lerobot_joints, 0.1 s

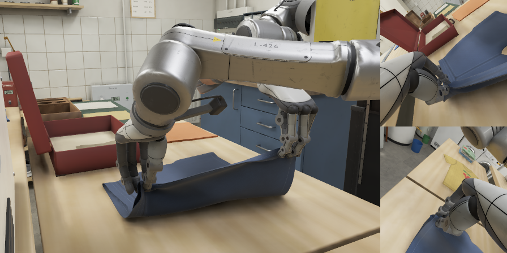R joints 62 9 -64 106 59 -71 7, 451 235 114, 0 0 -100, -4 100 0, 0, tips 16 36 134, 25 50 134, 7 51 135, -11 51 132. L joints 56 43 -45 73 98 -69 -52, 728 192 71, 0 -9 -100, -16 98 -9, 0, tips 19 -52 130, 26 -63 136, 6 -59 134, -11 -55 131. Torso joints 712. Base. Camera 867 747 311, -36 -90 -23, -93 37 -1
{"right_j1.pos": 62.1, "right_j2.pos": 8.7, "right_j3.pos": -63.8, "right_j4.pos": 106.1, "right_j5.pos": 59.1, "right_j6.pos": -70.6, "right_j7.pos": 7.2, "right_grip.pos": 0, "right_thumb_x.pos": 16.2, "right_thumb_y.pos": 36.2, "right_thumb_z.pos": 134.1, "right_index_x.pos": 24.7, "right_index_y.pos": 50.1, "right_index_z.pos": 134.4, "right_middle_x.pos": 7.3, "right_middle_y.pos": 50.8, "right_middle_z.pos": 135.0, "right_ring_x.pos": -11.1, "right_ring_y.pos": 51.2, "right_ring_z.pos": 131.6, "left_j1.pos": 56.1, "left_j2.pos": 42.6, "left_j3.pos": -44.6, "left_j4.pos": 73.4, "left_j5.pos": 98.4, "left_j6.pos": -68.6, "left_j7.pos": -52.2, "left_grip.pos": 0, "left_thumb_x.pos": 19.1, "left_thumb_y.pos": -51.8, "left_thumb_z.pos": 130.1, "left_index_x.pos": 26.3, "left_index_y.pos": -63.4, "left_index_z.pos": 136.4, "left_middle_x.pos": 5.7, "left_middle_y.pos": -59.2, "left_middle_z.pos": 134.4, "left_ring_x.pos": -10.9, "left_ring_y.pos": -55.1, "left_ring_z.pos": 131.3, "t1.pos": 712.1, "forward.pos": 0.0, "left.pos": 0.0, "turn_left.pos": 0.0}

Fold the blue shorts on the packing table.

{"right_j1.pos": 62.4, "right_j2.pos": 9.8, "right_j3.pos": -63.1, "right_j4.pos": 107.5, "right_j5.pos": 60.2, "right_j6.pos": -71.6, "right_j7.pos": 7.5, "right_grip.pos": 0, "right_thumb_x.pos": 21.1, "right_thumb_y.pos": 75.5, "right_thumb_z.pos": 114.9, "right_index_x.pos": 18.3, "right_index_y.pos": 30.7, "right_index_z.pos": 124.3, "right_middle_x.pos": 5.3, "right_middle_y.pos": 39.8, "right_middle_z.pos": 128.7, "right_ring_x.pos": -11.1, "right_ring_y.pos": 52.2, "right_ring_z.pos": 131.7, "left_j1.pos": 56.3, "left_j2.pos": 42.4, "left_j3.pos": -44.4, "left_j4.pos": 73.6, "left_j5.pos": 98.4, "left_j6.pos": -68.5, "left_j7.pos": -51.7, "left_grip.pos": 0, "left_thumb_x.pos": 22.1, "left_thumb_y.pos": -77.0, "left_thumb_z.pos": 115.7, "left_index_x.pos": 21.2, "left_index_y.pos": -38.8, "left_index_z.pos": 125.3, "left_middle_x.pos": 5.7, "left_middle_y.pos": -50.0, "left_middle_z.pos": 129.7, "left_ring_x.pos": -11.0, "left_ring_y.pos": -55.5, "left_ring_z.pos": 131.3, "t1.pos": 712.1, "forward.pos": 0.0, "left.pos": 0.0, "turn_left.pos": 0.0}
